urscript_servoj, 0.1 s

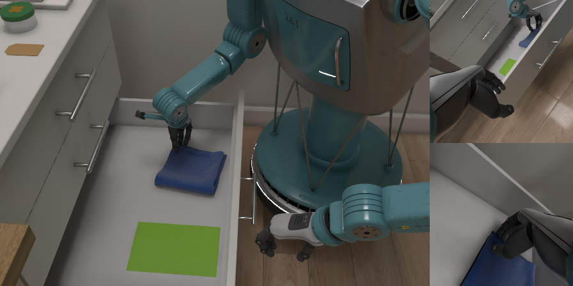R joints 15 1 -3 91 -12 -102 152, 363 -280 321, 16 9 -98, -85 -50 -18, 28, tips 15 27 124, 21 68 125, 4 71 125. L joints 68 70 -81 116 66 -30 -14, 478 233 495, 0 0 -100, -49 87 0, 41, tips 15 -19 124, 21 -74 125, 4 -75 125. Torso joints 22. Camera 861 479 1227, -45 -54 -71, -76 65 -1
servoj([0.2554, 0.0216, -0.0517, 1.5923, -0.2085, -1.7871, 2.6587]) # right
rq_move(181) # right
set_thumb([0.015, 0.027, 0.124]) # right
set_index([0.021, 0.068, 0.125]) # right
set_middle([0.004, 0.071, 0.125]) # right
servoj([1.1906, 1.2148, -1.4092, 2.0327, 1.1599, -0.5173, -0.2513]) # left
rq_move(147) # left
set_thumb([0.015, -0.019, 0.124]) # left
set_index([0.021, -0.074, 0.125]) # left
set_middle([0.004, -0.075, 0.125]) # left
set_torso([0.022])

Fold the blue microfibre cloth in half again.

servoj([0.2708, 0.0211, -0.0559, 1.5722, -0.2216, -1.8197, 2.6577]) # right
rq_move(144) # right
set_thumb([0.015, 0.019, 0.124]) # right
set_index([0.021, 0.074, 0.125]) # right
set_middle([0.004, 0.075, 0.126]) # right
rq_move(146) # left
set_middle([0.005, -0.075, 0.125]) # left
